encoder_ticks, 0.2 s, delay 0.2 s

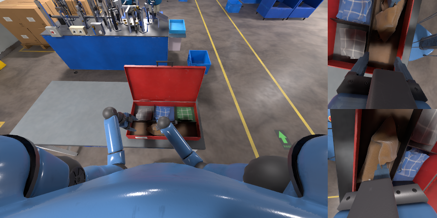R joints -37 1 101 -5 -87 -78, 424 18 873, 25 7 -96, 88 40 26, 2. L joints 16 -1 110 27 -109 -99, 427 215 926, 8 -42 -90, -100 2 -10, 75. Torso joints 759. Base. Head 0 58. Camera 99 0 1671, 53 0 -85, 0 -100 0
1628,2057,3195,1988,1055,1165,2,2227,2035,3300,2353,807,921,75,759,0,0,2048,2047,2708

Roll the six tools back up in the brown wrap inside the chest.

1619,2040,3187,1958,1118,1226,1,2227,2035,3300,2353,807,921,75,759,0,0,2048,2048,2708
